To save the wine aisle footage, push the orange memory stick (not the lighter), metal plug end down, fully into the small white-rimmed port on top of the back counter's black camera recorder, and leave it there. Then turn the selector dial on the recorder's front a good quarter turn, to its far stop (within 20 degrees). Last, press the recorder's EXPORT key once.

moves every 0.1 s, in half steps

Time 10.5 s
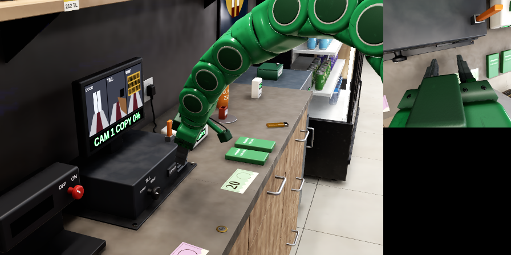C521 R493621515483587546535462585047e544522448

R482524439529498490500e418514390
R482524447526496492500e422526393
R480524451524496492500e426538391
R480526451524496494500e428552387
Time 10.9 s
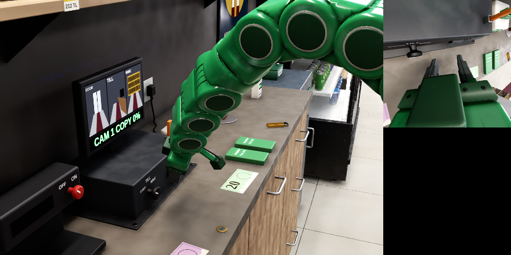C521 R490626503487576564530442575047e527527422

R481526455524496496500e434564386
R479526457524494496500e442574388
R483530459524494494500e450586389
R481530461522494496500e458596395
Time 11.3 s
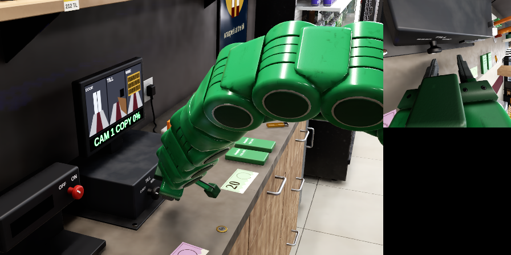C521 R486631494486562577526427564047e514544397

R477530466522492496500e469600402
R486518479516494497500e484568439
R495506490
hold
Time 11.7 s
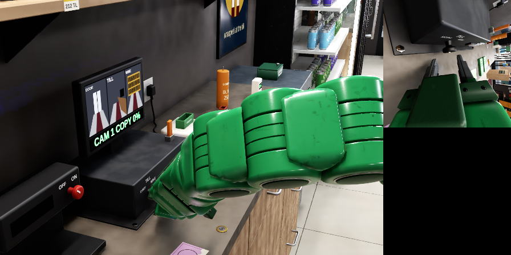C521 R483635490484553583522420556047e509559382

hold
R490498527500502500503
R481498547
R479500540500500502496
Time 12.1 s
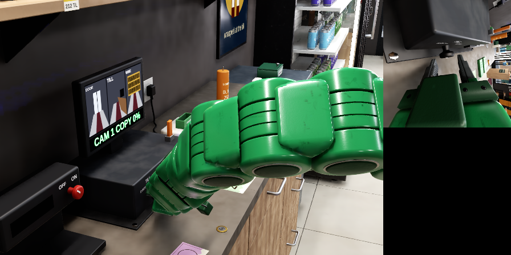C521 R481635495485554583523420556050e508557389

R479502520500498502479
R489502509
hold
hold
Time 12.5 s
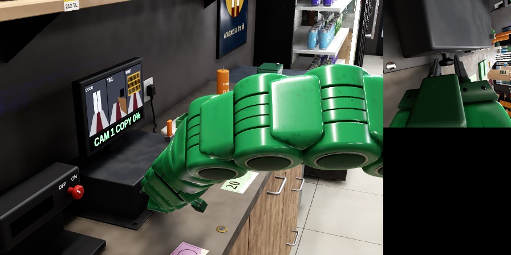C521 R478636497484554582522421557034e507557392

R498494506500500502500
R498494506488502507494
R498494506477502512500
R498494506473502516500
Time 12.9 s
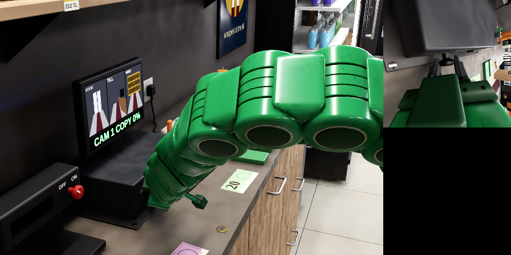C521 R478637496482562576524428565034e510549400

R499492508473502516500
R499490508475502514500e544442581
R499490510475502516500e548452583
R499488512475504516505e556456586
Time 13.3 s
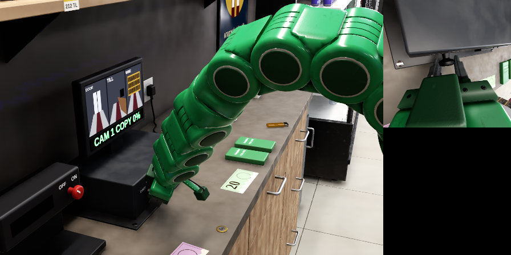C521 R478638495476576560530447579034e519535419

R501486512477504514500e563464590
R501486514477504514500e566474588
R501488516475504516490e568484585
R503488516475504516493e570494583
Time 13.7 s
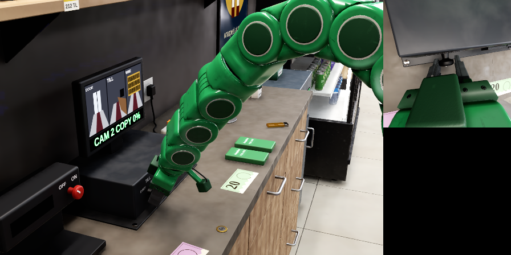C521 R477638494469585542534468589035e534530440

R500500500502500500500e498500496
Re465500460
hold
hold
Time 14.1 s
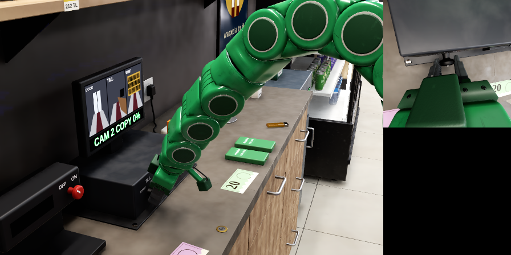C521 R477638494469585542533468589034e534530440

hold
R500500502488502505504e520502529
R500500500477502510500
R500500500471502512500
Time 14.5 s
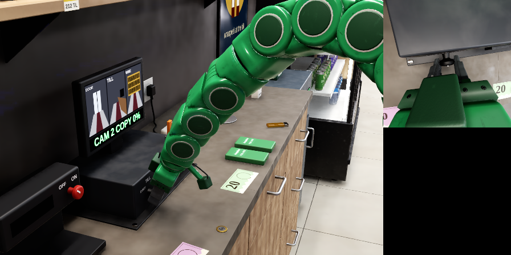C521 R477638493466588534534477591034e540530447

R498500498471502514500e565524572
R498500498467502516500e563530566
R498500498463502517500e563540566
R498500498459502519500e561550562
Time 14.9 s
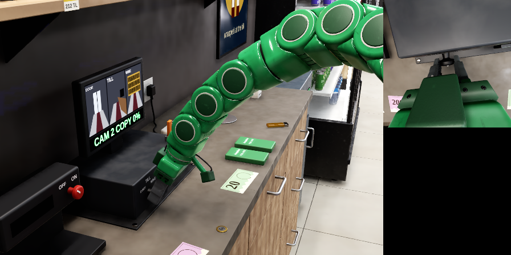C521 R476637492457589511535506593033e555537463

R498500498457502519500e552556554
R498500498457502519506e541560547
R498500496457502519500e531560542
R498502498457502519500e519556537
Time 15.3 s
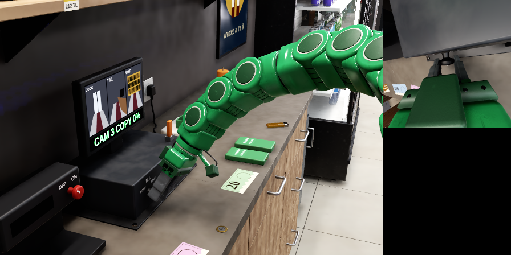C521 R476637491445581482532541585033e564549473

R498502498459502519504e507550536
R498502498461502519500e500544532
R496500500467502514500e496538528
R496500500477500510500e494528523
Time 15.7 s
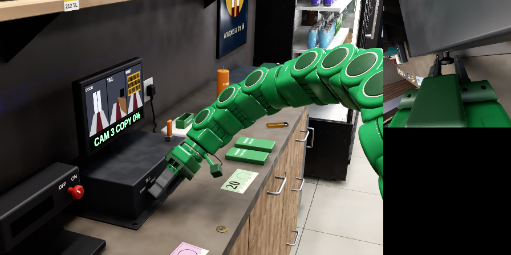C521 R475636490435565459525568569034e565559480

R496502500488502505500
hold
hold
R498500504
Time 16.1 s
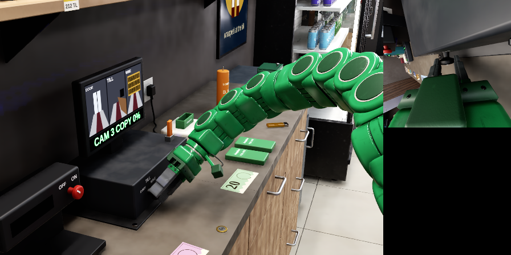C521 R475636490434561456523572565034e565561482

hold
hold
R498500504500502500515e498494504
R498500504500502500513
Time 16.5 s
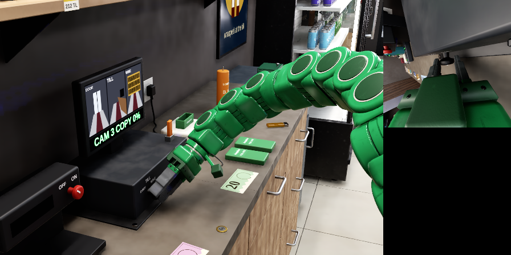C521 R475636490434561456524572565043e564560482

hold
hold
R504498498
R519496491
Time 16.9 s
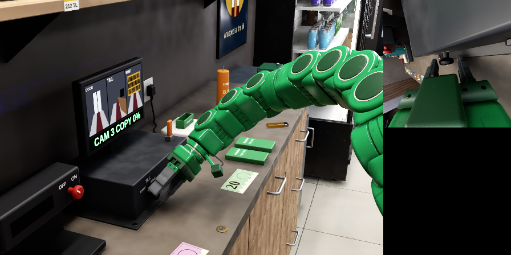C521 R476636490434561457524572565047e565560482

R539496485502500500500e544476505
R554490498512502499500
R562484520522506498460
R550484549528508498460
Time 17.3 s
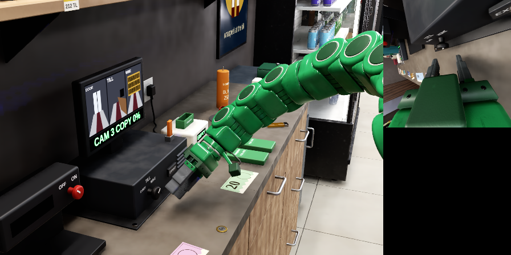C521 R487633492432566466527564572036e577553482

R535492570532508496460
R522492583534508496472
R512494583534508494500
R507496572530508494500
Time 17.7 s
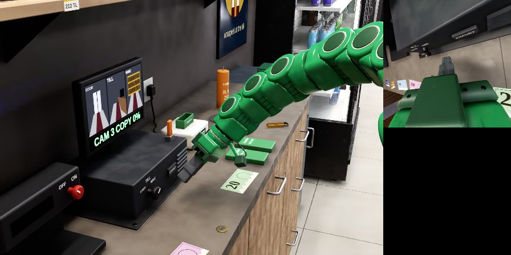C521 R491633509434574487533544583000e580548481

R502496552522506496500
R500496526512504497500
R499498510506502500500
hold
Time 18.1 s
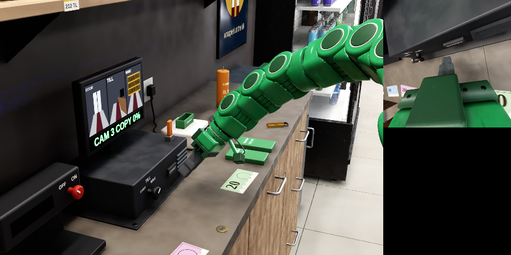C521 R491632514434575494535537586000e579546481

hold
R493510515
R488520531
R484518531
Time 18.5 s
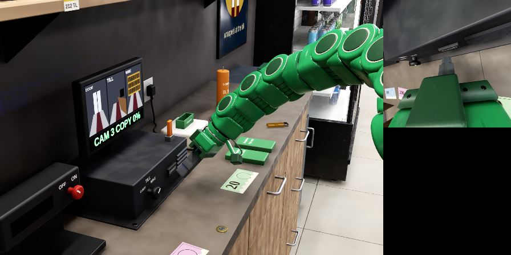C521 R490635518434575494535537586000e576549482

R484512523
R483506515
R483502509
hold
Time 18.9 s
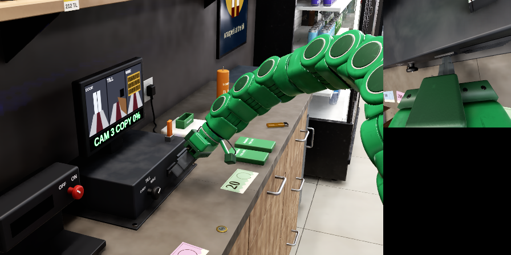C521 R486636521434575494535537586000e571551484

hold
R517486491506502500540
R539468481512502499540
R546440473516500501540
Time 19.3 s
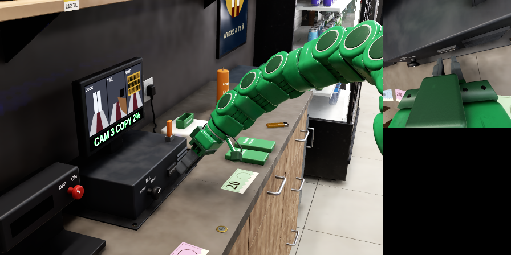C521 R492631519435576500536532588028e576547481

R544418473520500501540
R534400474520502499540
R522400476518502499540
R515412483516500499530
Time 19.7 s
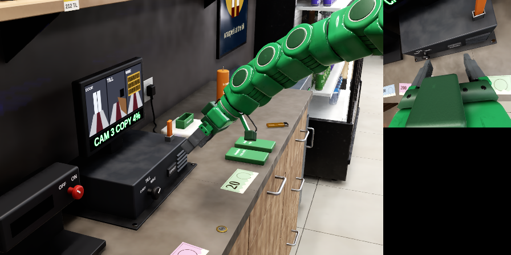C521 R498611513435575512538518591085e587530469

R507436487512500499500
R502464494506500500500
hold
hold
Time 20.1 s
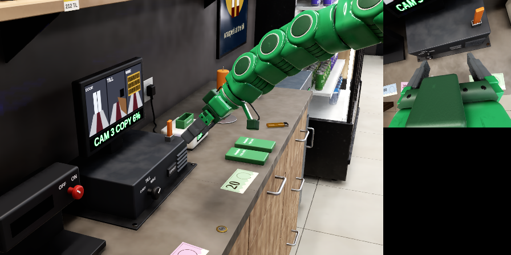C521 R499604512436575516538514591094e588523463

hold
hold
hold
hold
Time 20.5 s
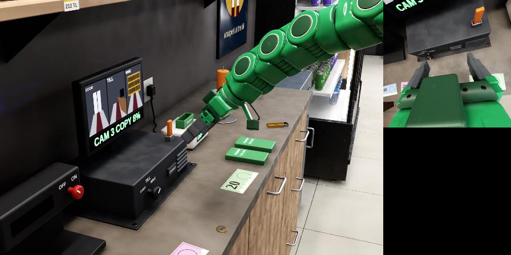C521 R499605512436575515538514591094e588523464

hold
hold
hold
hold
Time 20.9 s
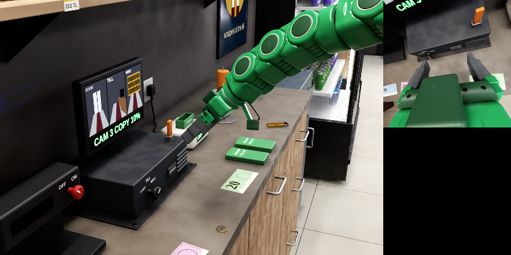C521 R499605512436575515538514591094e588523464

hold
hold
hold
hold
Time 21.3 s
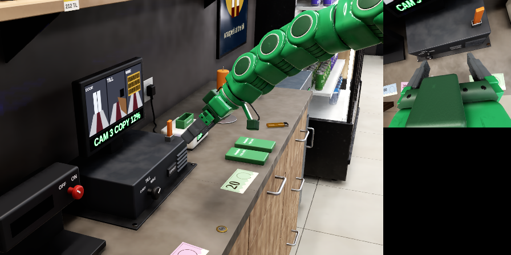C521 R499605512436575515538514591094e588523464

done
